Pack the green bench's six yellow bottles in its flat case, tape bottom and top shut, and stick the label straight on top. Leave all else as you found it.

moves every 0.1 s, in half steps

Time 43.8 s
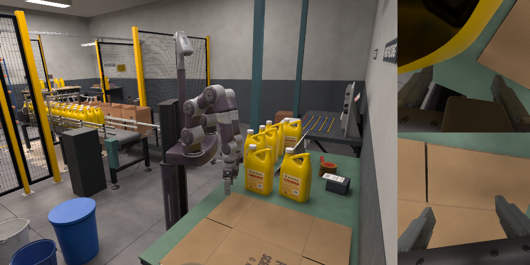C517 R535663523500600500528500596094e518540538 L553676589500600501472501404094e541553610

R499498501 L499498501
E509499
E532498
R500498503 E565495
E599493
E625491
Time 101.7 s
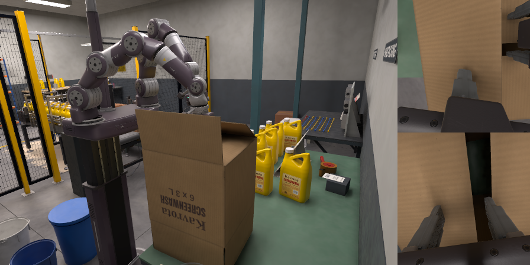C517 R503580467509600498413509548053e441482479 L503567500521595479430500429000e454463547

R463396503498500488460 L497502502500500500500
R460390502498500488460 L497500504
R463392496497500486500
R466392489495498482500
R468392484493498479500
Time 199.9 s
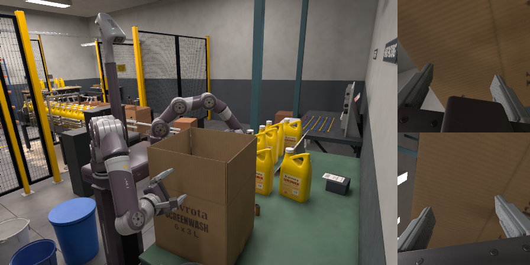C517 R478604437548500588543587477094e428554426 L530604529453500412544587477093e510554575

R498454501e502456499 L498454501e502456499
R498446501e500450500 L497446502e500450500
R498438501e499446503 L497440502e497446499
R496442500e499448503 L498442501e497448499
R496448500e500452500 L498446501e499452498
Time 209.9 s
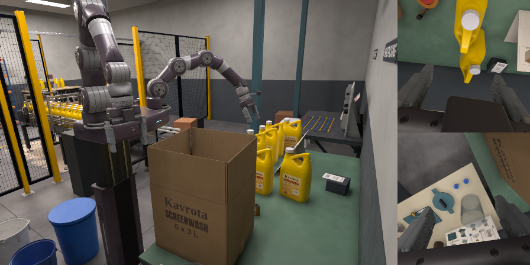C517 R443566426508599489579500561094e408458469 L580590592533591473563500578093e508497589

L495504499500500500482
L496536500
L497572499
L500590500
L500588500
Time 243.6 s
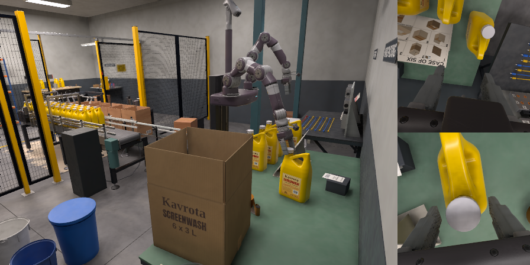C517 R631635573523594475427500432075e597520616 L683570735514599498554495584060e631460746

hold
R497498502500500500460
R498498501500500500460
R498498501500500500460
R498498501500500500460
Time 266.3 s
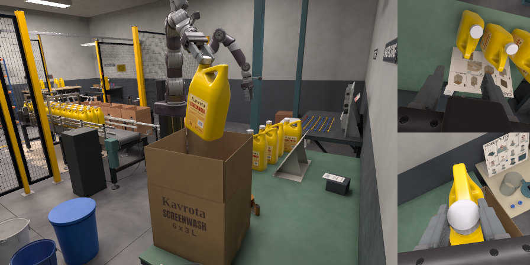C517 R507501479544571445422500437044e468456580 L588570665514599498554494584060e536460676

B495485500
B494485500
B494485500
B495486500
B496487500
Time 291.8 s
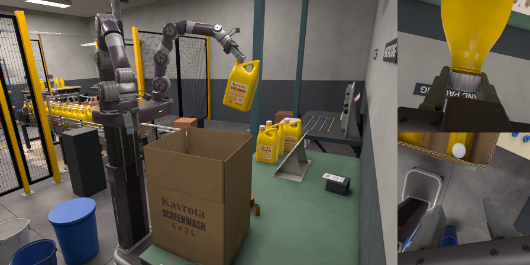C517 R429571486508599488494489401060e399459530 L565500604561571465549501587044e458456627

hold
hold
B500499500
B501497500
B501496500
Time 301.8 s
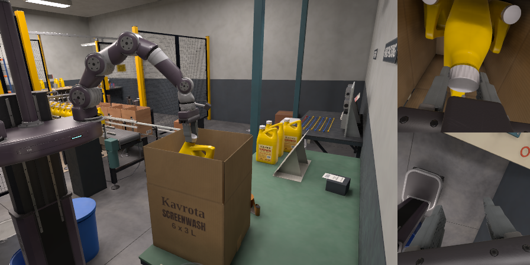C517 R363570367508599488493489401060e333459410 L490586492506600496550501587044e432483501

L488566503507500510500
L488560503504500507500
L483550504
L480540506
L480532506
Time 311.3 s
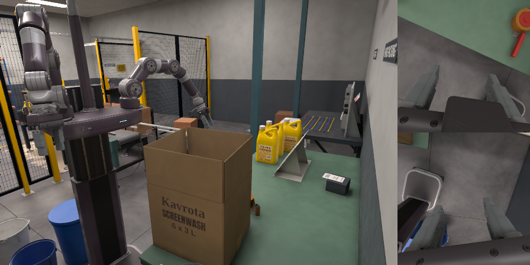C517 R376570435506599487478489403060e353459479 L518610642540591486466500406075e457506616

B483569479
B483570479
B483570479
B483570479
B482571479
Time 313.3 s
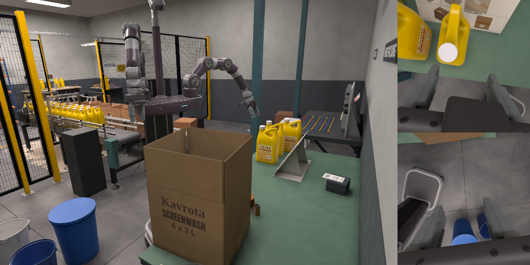C517 R421570540503599486454489412060e411459589 L611610703534591476443500418075e547506694

B494525492
B495520494
B496516496
B497511497
B498506498
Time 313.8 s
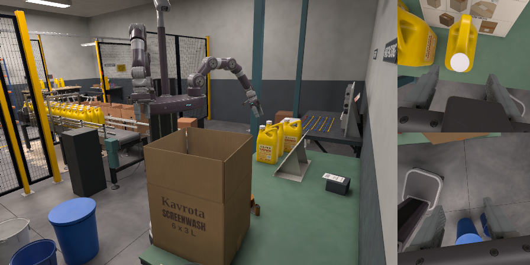C517 R425570546502599486452489413060e417459597 L619610706534591475441500419075e555506699

hold
hold
hold
hold
hold
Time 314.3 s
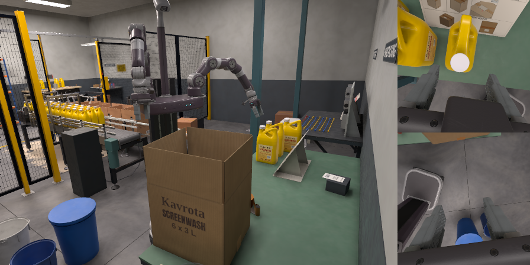C517 R425570546503599486452489413060e417459597 L619609706534591475441500419075e556506699

hold
hold
hold
hold
L507538497
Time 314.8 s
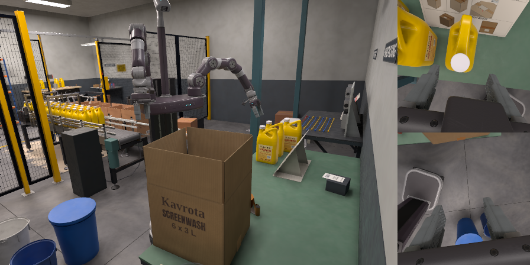C517 R425570547503599486452489413060e417459597 L619610706534591475441500419075e556506699

L515578498500498500500
L516586496
L516566496
L513552494
L510544492
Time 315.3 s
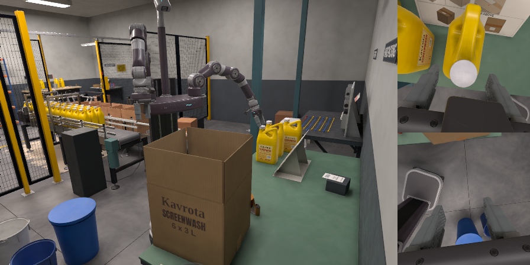C517 R425570547502599486452489413060e417459597 L623629705534591475442499419075e561523700

L510540492
L510538492
L506524494
hold
L500498500
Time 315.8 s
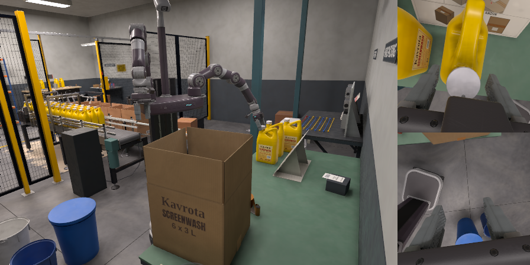C517 R425570547502599486452489413060e417459597 L625636703534591476442500419075e563531699

hold
L497498501501498498460
L497498501500498500460
L498498499500500500460
L498498499500500500460
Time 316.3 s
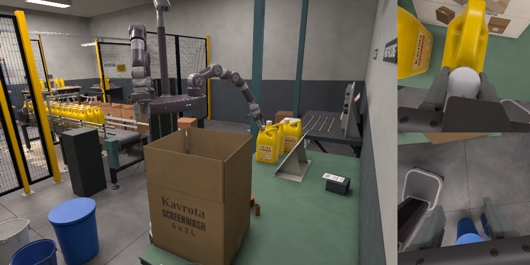C517 R425570547502599486452489413060e417459597 L625636703534591476443500418044e562531699

L498498499500500500490
L498498499500500500490
L498498499500500500490
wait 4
L507492492
L518486485
L533478476
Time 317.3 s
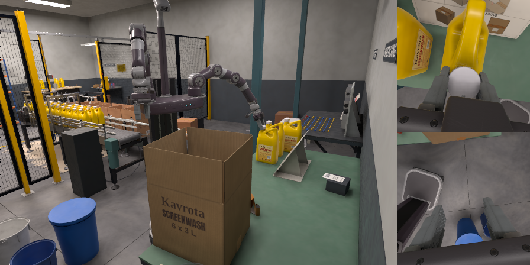C517 R425570547503599486452489413060e417459597 L626635702534591476443500418044e563531698

L543474467
L546472467
L539474470
L531472476
L521470485
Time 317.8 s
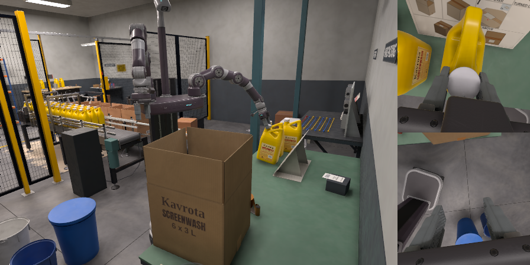C517 R426570547502599486452489413060e417459597 L635632696533591477443500418044e567531693

L515464490
L510454495
L504436498
L499418502
L490392506
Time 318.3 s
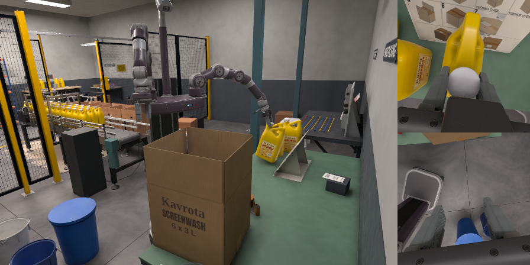C517 R426570546502599486452489413060e417459597 L638625693533591476443499418044e567525692

L491386507
L495378504
L496374502
L496362502
L496358502499500495500
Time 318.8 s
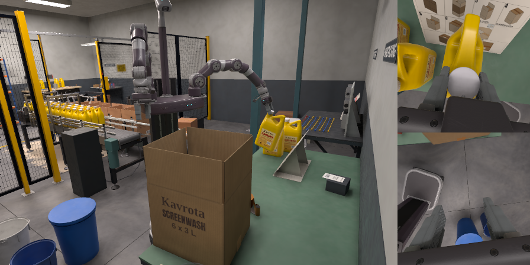C517 R426570546502599486452489413060e417459597 L638600694533591476443500418044e563506691

L493358503495500490500
L493356503490500485500
L495358501486502477500
L497362501481502470500
L498372499479500469500
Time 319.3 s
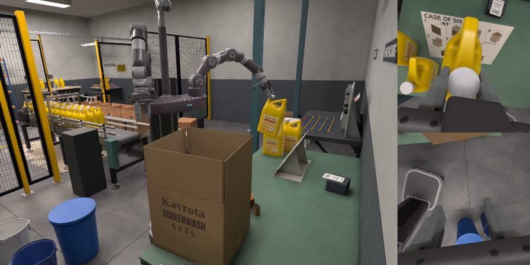C517 R426570546502599486452489413060e417459597 L638570694545584468442500418044e553489691

L499382495480500472500
L496400484486502477500
L494416471490502485500
L495432450495504490500
L495442430495506492500
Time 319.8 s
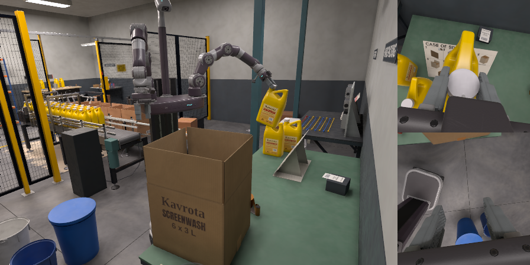C517 R426570547502599486452489413060e417459597 L640551687556573460441500419044e546480688

L496446409496508495500
L496450397495510497500
L493452391497510498500
L488452392498510496500
L482450394499510497500
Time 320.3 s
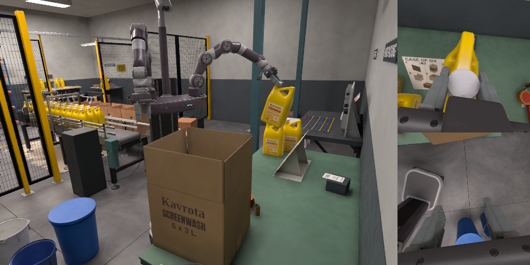C517 R426570546502599486452489413060e417459597 L641544660553571454435500424044e544476677

L476450397499510497500
L471450396498510499500
L469450395498510499500
L467450396499510497500
L462452396498510496500
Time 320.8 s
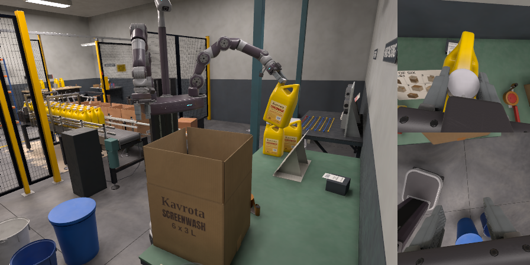C517 R426570546502599486452489413060e417459598 L636537631549572450429500429044e541472666

L458450398498508496500
L452450401498508496500
L447452405498510499500
L443452405498510499500
L442450407498510499500
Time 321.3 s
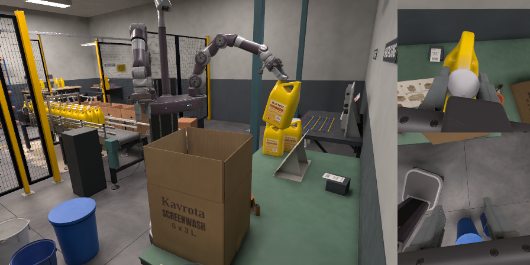C517 R426570546502599486452489413060e417459598 L626530603545572447424499435044e535469656

L439450407498510496500
L435450410498510496500
L430450414498510496500
L424450417497510498500
L420450419497510498500
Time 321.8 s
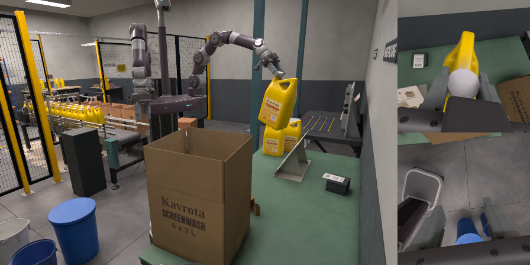C517 R426571546502599486452489413060e417459598 L611523578541571443419500442044e528466648

L418450423497510498500
L417452425498510499500
L416450426498508496500
L411452430497508498500
L406450435497510498500
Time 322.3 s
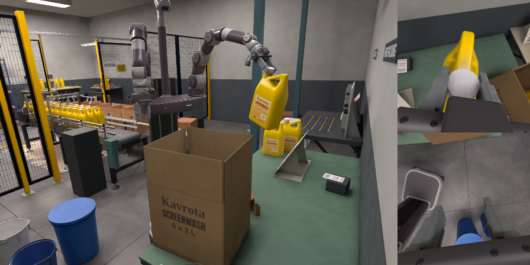C517 R426571546502599486452489413060e417459598 L591516557537571440415500448044e521464642

L401452439497510498500
L399452442498510499500
L400450445497510498500
L398452448497510498500
L396452452497510498500
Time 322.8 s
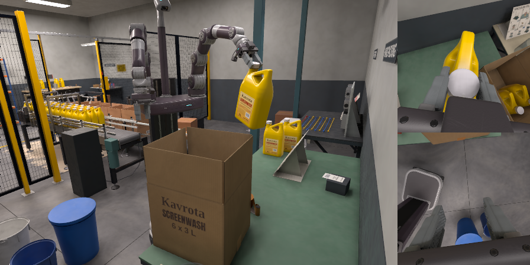C517 R425571546502599486452489413060e417459598 L567510539532571438411500455044e513463637

L395452458497510498500
L393452464496510500500
L396454471496510500500
L405456476497510498500
L421460481498508499500
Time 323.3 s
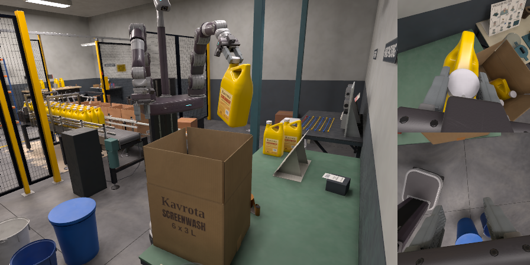C517 R425571546502599486452489413060e417459598 L541503528526571435407500462044e505463633

L437464485498506499500
L454468491497504498500
L469472498
L485474505
L494478510497502498500
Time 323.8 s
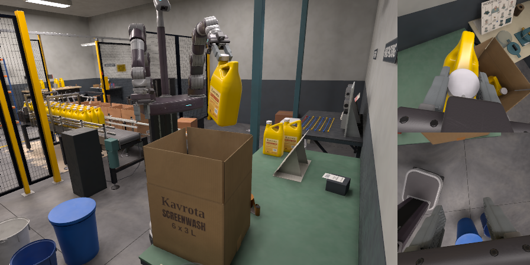C517 R425571546502599486452489413060e417459598 L530500523524571434406500465044e502464631

L499480513
hold
hold
hold
hold
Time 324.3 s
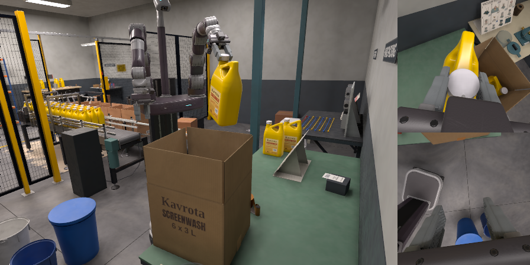C517 R425571546502599486452489413060e417459598 L531500523524571434406500466044e502464631

hold
B501498500
B501496500
B502495500
B503494500
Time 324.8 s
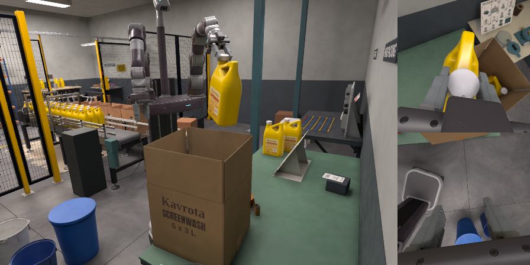C517 R424571545502599486452489413060e416459597 L530500522524571434406500466044e501464630

B503493500
B503492500
L497480510497500498500 B504491500
B504490500
L496480511 B504490500
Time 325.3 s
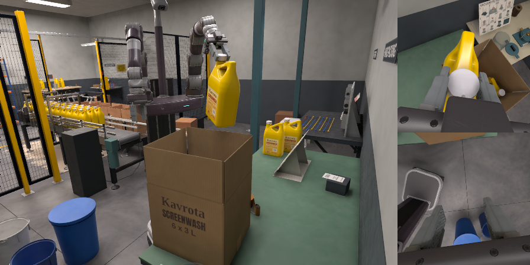C517 R421571540502599486452489413060e413459593 L527500518524571434406500466044e499464626

B504490500
B504491500
B504491500
B503492500
B503493500
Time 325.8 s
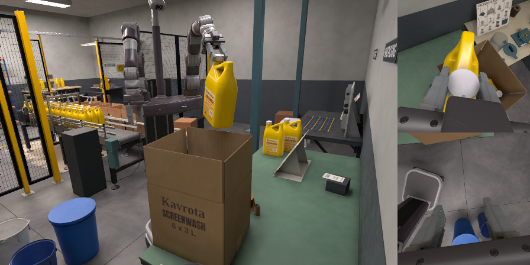C517 R418571536503599486452489413060e410459589 L523500514524571434406500466044e495464622

B502494500
B502496500
B501497500
hold
hold
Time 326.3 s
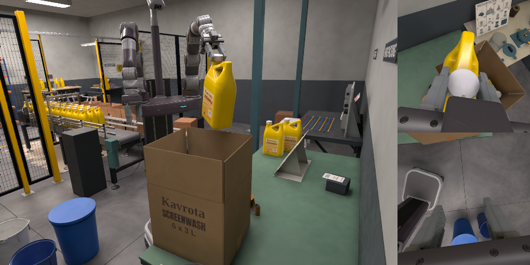C517 R417571535503599486452489413060e409459587 L522500512524571434406500466044e494464620

B501499500
B502497500
B502495500
B503493500
B503492500
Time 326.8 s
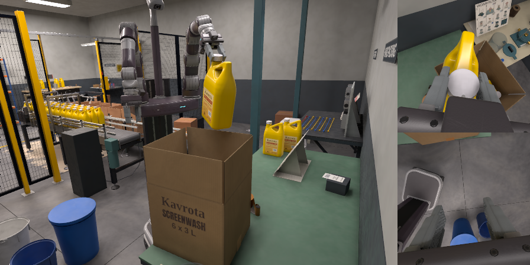C517 R416571533502599486452489413060e408459586 L521500510524571434406500466044e493464618

B503492500
B504491500
B504490500
B504490500
B504491500
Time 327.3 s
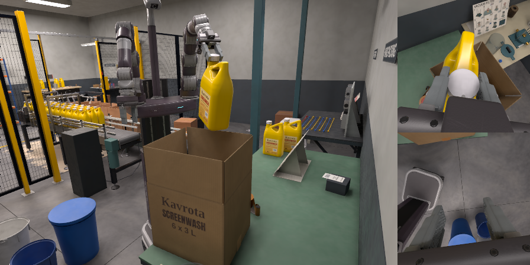C517 R412571529503599486452489413060e404459582 L518500506524571434406500466044e490464614

B504491500
B504491500
B504491500
B503492500
B502494500
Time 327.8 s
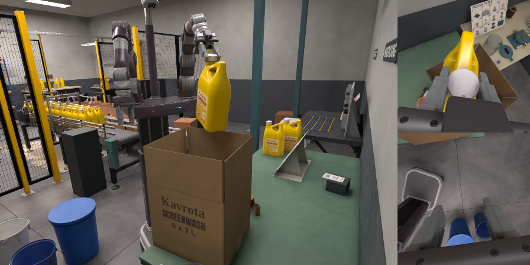C517 R409571525503599486452489413060e401459578 L515500502524571434406500466044e487464610

B502496500
B501497500
hold
B500499500
B501498500
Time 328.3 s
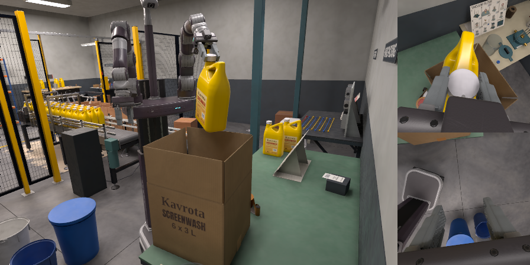C517 R409571524502599486452489413060e401459576 L514500501524571434406500466044e486464609

B502497500
B502496500
B502495500
B503493500
B503492500
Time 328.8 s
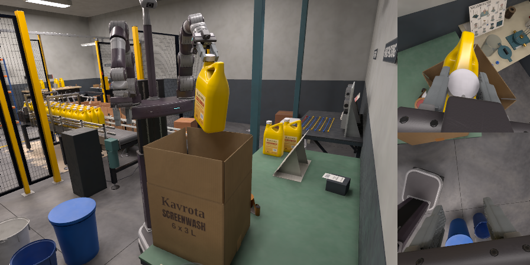C517 R407571521502599486452489413060e399459574 L513500499524571434406500466044e484464607

B504491500
B504491500
B504490500
B504490500
B504490500
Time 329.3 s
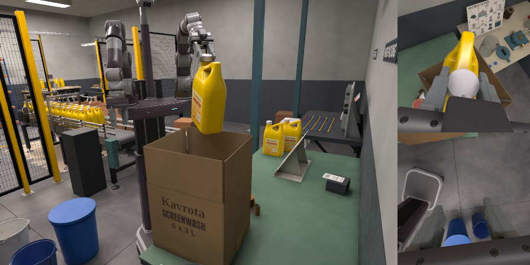C517 R404571517502599486452489413060e396459570 L509500494524571434406500466044e481464602

B504491500
B504491500
B503492500
B502493500
B502495500
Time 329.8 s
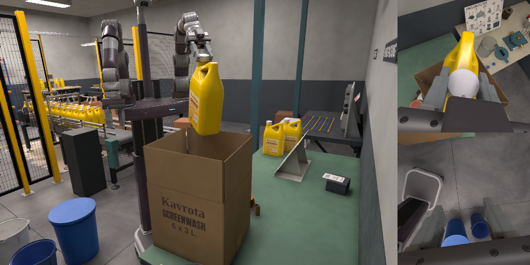C517 R401571513503599486452489413060e393459566 L506500491524571434406500466044e478464599

B502496500
B502497500
hold
B501498500
B501497500
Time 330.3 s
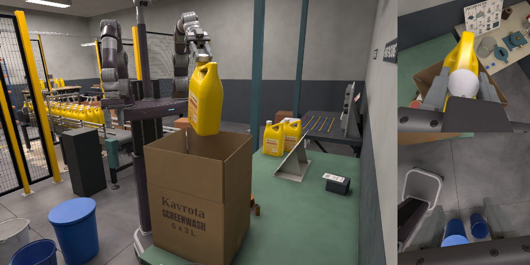C517 R400571512502599486452489413060e392459565 L506500490524571434406500466044e477464597

B501497500
hold
hold
hold
hold
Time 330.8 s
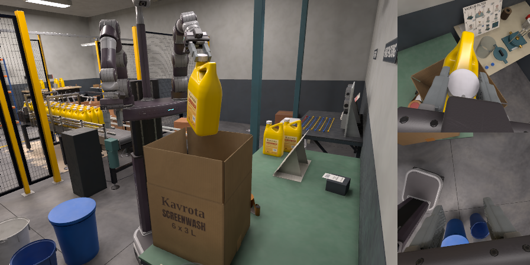C517 R400571512503599486452489413060e392459564 L505500489524571434406500466044e477464597

L499482513
hold
L494482510
hold
hold
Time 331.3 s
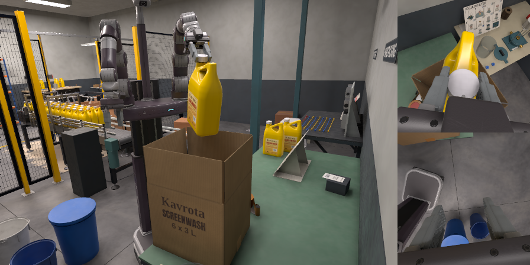C517 R400571512502599486452489413060e392459564 L505501489524571434406500466044e477464597

hold
hold
L498502515
L500528516496498500500
L508554519497490501500
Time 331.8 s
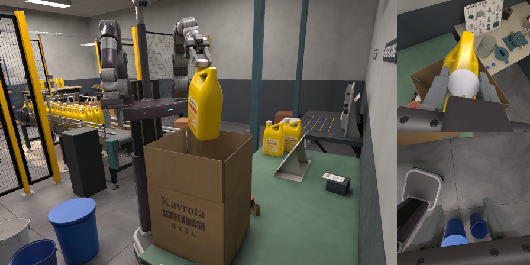C517 R400571512503599486452489413060e392459564 L506507490525570434407500464044e477464598

L516558519498480499500
L524552519498470499500
L528540519498466499500
L531528518498464499500
L530524520498462499500
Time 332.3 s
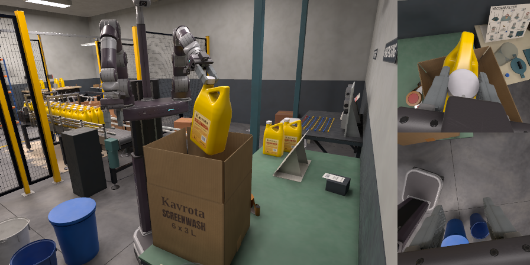C517 R400571512502599486452489413060e392459564 L514523492542571444420500440044e476467594

L530522520497462498500
L529524517497462498500
L533530515498462499500
L537540513498464499500
L543552502500472500500
